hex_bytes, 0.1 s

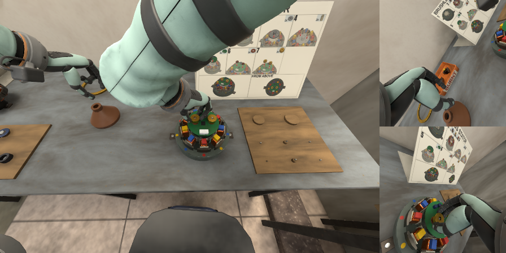R 11 282 210, 0 100 0, 88 0 47, 18, tips 14 24 104, 21 55 105, 5 55 104. L -251 229 265, 0 100 0, -32 0 -95, 16, tips 13 -19 104, 13 -59 105, 6 -36 62. Base. Head 3 41. Camera 1230, -1 84 54, 100 1 0

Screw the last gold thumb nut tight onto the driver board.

7FE8067FF7FF80280CF418008008008008008008008008008087FC7FE800800800CCA800800800800800800800800800800800800800800
